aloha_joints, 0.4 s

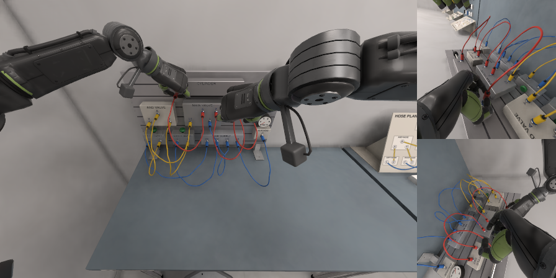R joints 138 42 -104 126 85 -57 -2, 433 -85 1238, 67 -26 -70, 24 96 -14, 10, tips 17 29 106, 18 65 108, 6 43 74, -10 40 66, -21 39 60. L joints 116 36 -95 85 104 -58 -59, 600 116 1236, 67 14 -73, 2 98 21, 3, tips 17 -33 107, 18 -58 108, 7 -45 64, -10 -43 57, -21 -41 52. Torso joints 467. Base. Head 0 40. Camera 109 0 1446, 76 0 -65, 0 -100 0
[2.033, 0.637, -1.664, 1.477, 1.822, -1.009, -1.030, 0.03, 0.017, -0.033, 0.107, 0.018, -0.058, 0.108, 0.007, -0.045, 0.064, -0.010, -0.043, 0.057, -0.021, -0.041, 0.052, 2.410, 0.739, -1.820, 2.201, 1.490, -0.997, -0.033, 0.11, 0.017, 0.029, 0.106, 0.018, 0.065, 0.108, 0.006, 0.043, 0.074, -0.010, 0.040, 0.066, -0.021, 0.039, 0.060, 0.467, 0.000, 0.000, 0.000, -0.001, 0.700]

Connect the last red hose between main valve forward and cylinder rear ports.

[2.018, 0.616, -1.653, 1.427, 1.842, -1.023, -1.070, 0.00, 0.016, -0.036, 0.105, 0.019, -0.054, 0.106, 0.007, -0.045, 0.064, -0.010, -0.043, 0.057, -0.021, -0.041, 0.052, 2.410, 0.739, -1.820, 2.201, 1.490, -0.997, -0.033, 0.11, 0.017, 0.029, 0.106, 0.018, 0.065, 0.108, 0.006, 0.043, 0.074, -0.010, 0.040, 0.066, -0.021, 0.039, 0.059, 0.467, 0.000, 0.000, 0.000, 0.000, 0.700]
